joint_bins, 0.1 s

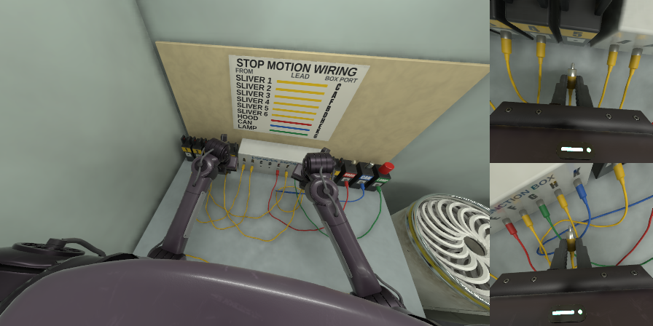R joints 9 13 -25 111 19 -103 30, 494 -162 113, 26 -10 -96, -38 -93 0, 13. L joints 8 0 -7 102 -13 -93 20, 533 166 79, 28 0 -96, 0 -100 0, 13. Torso joints 825. Base. Head 10 52. Camera 130 13 679, 60 11 -79, 17 -98 0

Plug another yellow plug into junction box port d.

131 124 124 124 125 130 125 0 129 127 130 126 127 128 126 0 128 128 128 128 128 128
